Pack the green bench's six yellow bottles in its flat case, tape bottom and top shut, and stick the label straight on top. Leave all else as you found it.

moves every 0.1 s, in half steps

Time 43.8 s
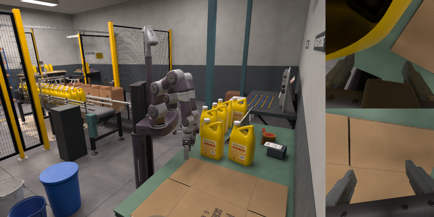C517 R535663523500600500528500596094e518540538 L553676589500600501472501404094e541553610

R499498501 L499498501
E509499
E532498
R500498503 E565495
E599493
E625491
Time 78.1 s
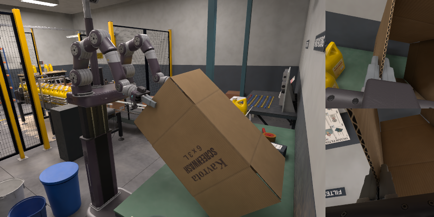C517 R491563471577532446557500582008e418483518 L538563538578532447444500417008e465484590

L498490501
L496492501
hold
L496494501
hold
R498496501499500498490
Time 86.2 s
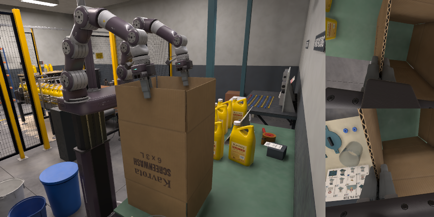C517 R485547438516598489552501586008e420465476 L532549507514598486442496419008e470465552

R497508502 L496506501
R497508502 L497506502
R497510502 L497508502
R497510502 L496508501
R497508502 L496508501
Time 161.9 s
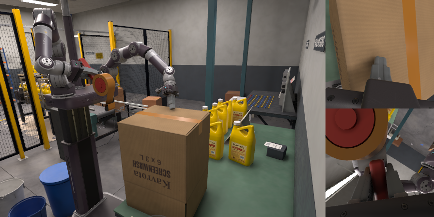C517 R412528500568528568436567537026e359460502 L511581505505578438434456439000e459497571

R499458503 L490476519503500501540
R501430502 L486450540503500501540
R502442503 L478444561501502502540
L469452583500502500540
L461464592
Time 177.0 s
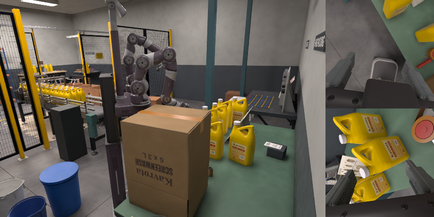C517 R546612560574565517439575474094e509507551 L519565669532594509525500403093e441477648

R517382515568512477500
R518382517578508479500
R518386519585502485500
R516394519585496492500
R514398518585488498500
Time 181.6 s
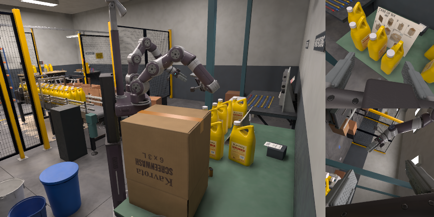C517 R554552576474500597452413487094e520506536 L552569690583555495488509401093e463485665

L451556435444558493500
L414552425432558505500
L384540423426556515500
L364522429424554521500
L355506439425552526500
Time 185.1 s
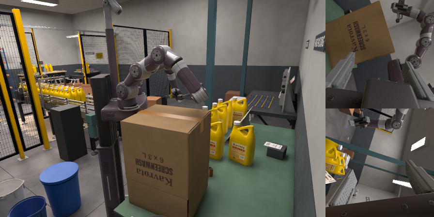C517 R539552517503500600450413502094e498506492 L527592621496500400450413502093e503529667

B483452419
B482452419
L496496498 B482452420
B483454423
B485457427
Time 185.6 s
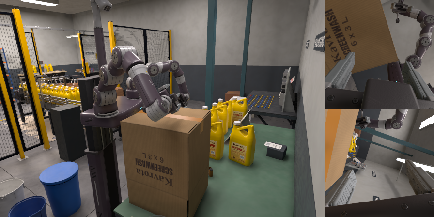C517 R507552463532500595453413516094e460506452 L525592567468500405453413516093e516529618

B486461433
B488465441
B490470450
B492476460
B494483471
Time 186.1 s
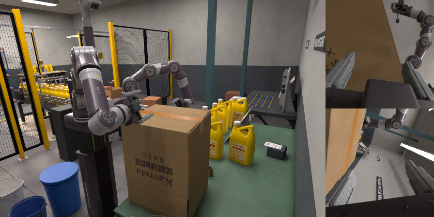C517 R479552435549500587456413524094e428506432 L515592533451500413457413524093e516529582

B497490483
hold
hold
hold
hold
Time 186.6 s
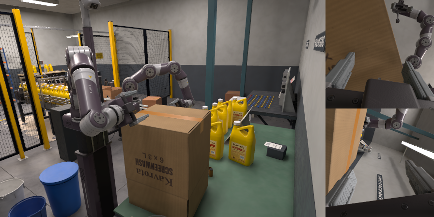C517 R476552434550500586457413525094e423506429 L515592531449500414457413525093e516529577

hold
hold
hold
hold
hold
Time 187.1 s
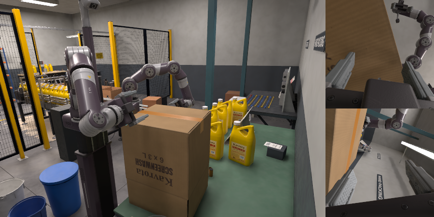C517 R476552434550500586457413525094e423506429 L515592531449500414457413525093e516529577

R498500501 L498500501
R497508502e502512499 L498508501e500510500
R496522500e500524500 L497522502e500524500
R498536501e500538500 L497536502e500538500
R498546501e502546499 L498546501e502548499
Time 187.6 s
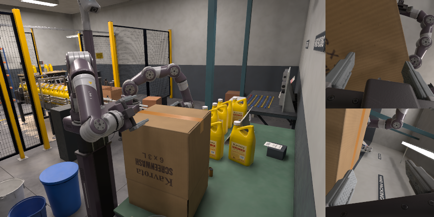C517 R476558434550500586457413525094e424511429 L515598531449500414457413525093e516533578

R498552501e502550496 L500552500e503554498
R498548501e502548496 L498546501e502548499
R498540501e502544499 L497540499e502542499
R497538502e500542500 L496540500e500542500
R497540502e500542500 L497540502e500544500
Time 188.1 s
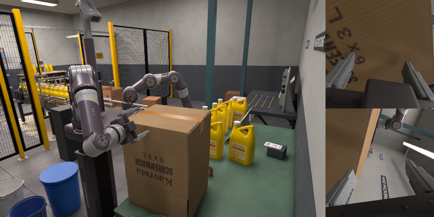C517 R476570434550500586457413525094e424523429 L514610531449500414457413525093e516546577

R497540502e502544499 L498540501e500542500
R498540501e500544500 L500540500e502542499
R498540501e500544500 L498542501e500544500
R498542501e502546499 L498542501e500546500
R498542501e502546499 L498542501e500544500
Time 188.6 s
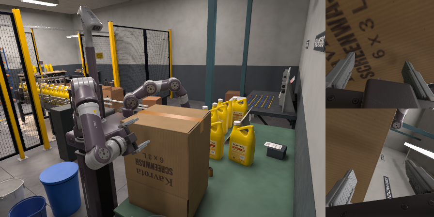C517 R476582434550500586457413525094e424534429 L515622531449500414457413525093e516557578

R498540501e500544500 L498540501e499542498
R498532501e499540503 L498532501e497536499
R496522500e498530504 L498520501e497524499
hold
hold
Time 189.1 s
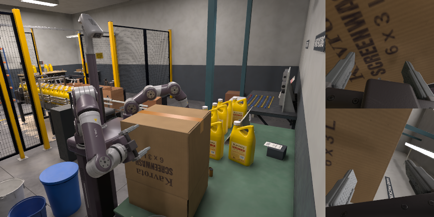C517 R476588434550500586457413525094e423542429 L515627531449500414457413525093e516565577

hold
L497502499
hold
R499510503 L502500499
R502550508 L519498493
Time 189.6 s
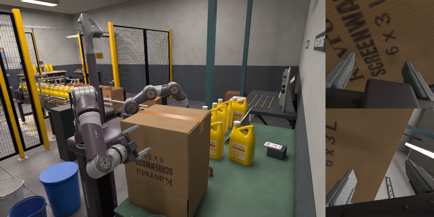C517 R476590434550500586457413525094e424543429 L515628530449500414457413525093e516565577

R504590511 L536496486500498500500
R507608512500498500500 L543498482
R507610512 L537496481
R506612515 L526496478499498498500
R507604517 L516498477
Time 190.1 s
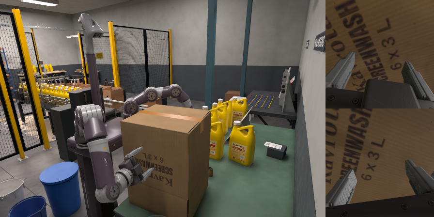C517 R478618437549499587456413524094e430560422 L525627525450500413457413525093e518568574

R512576528500500500500 L506498478
R519546537 L501498478500498500500
R521520543498500501500 L494498482
R519504540 L492498486
R511498523 L492498491
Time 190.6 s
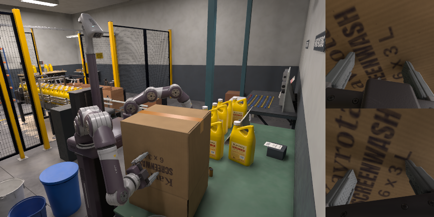C517 R484627446549500587456413524094e436567423 L525627520451500413456413524093e518568570

hold
R497498499
hold
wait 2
R496498500
hold
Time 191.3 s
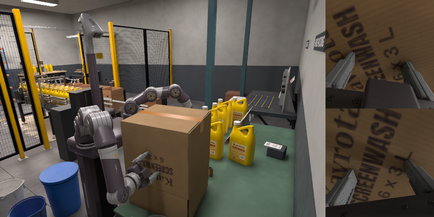C517 R483627446549500587456413524094e436567423 L525627520451500413456413524093e518567570

hold
L498498501
R498498504 L499498498
R500498507 L495498496
R503498510 L493498492
R504498511 L491498489
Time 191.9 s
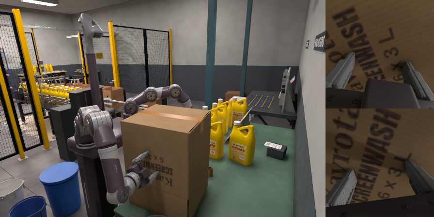C517 R483627447549500587456413524094e436567423 L525627519451500413456413525093e518568570

L491500489500500500500
L491500492
R503484510 L492484493
R503458510 L492460493
R503442510495500491500 L491440492497502490500
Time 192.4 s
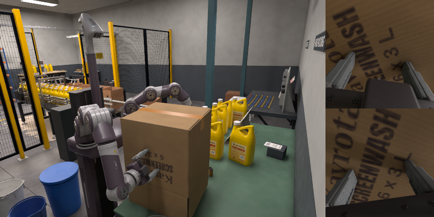C517 R483622446549500587456414525094e436564424 L525622519451500413456414525093e517565570

R503440510487500478500 L491440492489502477500
R503450510484500468500 L491446492484502468500
R505458509483500466500 L489458493481500467500
R505464509481500467500 L492468493481500467500
R503474512481502467500 L493476492483502466500
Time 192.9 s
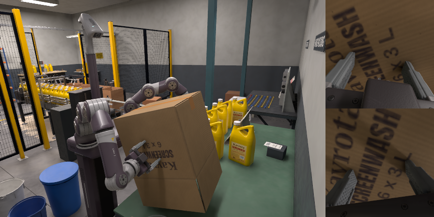C517 R484611446548501588434435537094e434555428 L525611519452499412434435537093e513555570

R501484513483502466500 L493486492483502466500
R503492510483500466500 L492492491483502466500
R502496508483500466500 L491496492483500466500
R503498510483500466500 L491500492483500466500
R503498510484500468500 L493502492483502466500
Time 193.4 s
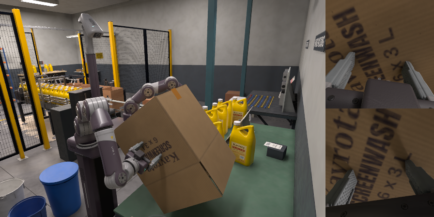C517 R483610446549501587418466546094e433553428 L524610519451499413418466546093e512554570

R503498510484500468500 L495502491484502468500
R502502511484500468500 L492506493484500468500
R503508510483498466500 L491512492483500466500
R503516510484498465500 L492516491483500466500
R500518512484500465500 L493518492484500468500
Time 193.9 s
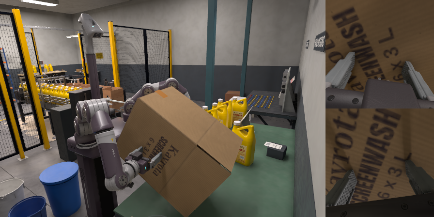C517 R484613446549501587413501549094e433555428 L525613519451499413413501549093e513557569

R502518511485498467500 L492516493485500467500
R502514511483498466500 L493516492485500467500
R502516511483498466500 L493518492484500468500
R502516511483498466500 L492518491484500468500
R502516511483498466500 L493518492484500468500
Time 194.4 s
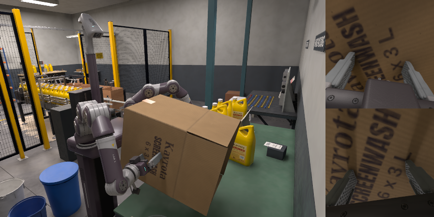C517 R484618446550501587419536546094e434559427 L524618519451500413419536545093e514560570

R500516512483498466500 L493518492484500468500
R500516512483498466500 L493518492484500468500
R503516510483496466500 L493518492484500468500
R503518510483496466500 L492518491484500468500
R502518511483496466500 L493518492484500468500
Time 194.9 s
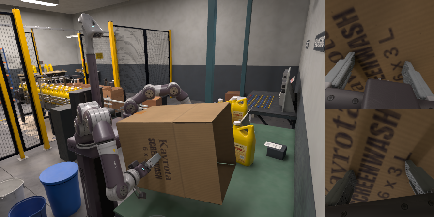C517 R484624446550500587435566537094e435564425 L524623519451500413435566536093e515564570

R502518511483496466500 L493518492484500468500
R502520511483496466500 L493518492484500468500
R498516513481498467500 L493520492484500468500
R498516513481498467500 L493520492484500468500
R502516511481496467500 L493518492484500468500
